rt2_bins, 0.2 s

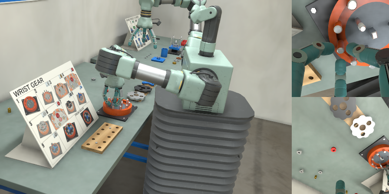R 312 -420 294, 0 0 -100, 0 100 0, 142, tips 0 -82 147, 71 41 147, -71 41 147. L 414 -56 73, 0 0 -100, -16 -99 0, 21, tips 0 18 146, 16 -9 147, -16 -9 147. Base. Camera 262 1250 676, 0 -92 -39, -99 -4 11

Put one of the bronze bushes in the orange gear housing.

0 128 128 128 128 128 128 0 128 128 128 128 128 128 128 128 128 127 128 147 128 128 128 218 128 128 128 128 128 128 128 128 128 128 128 128
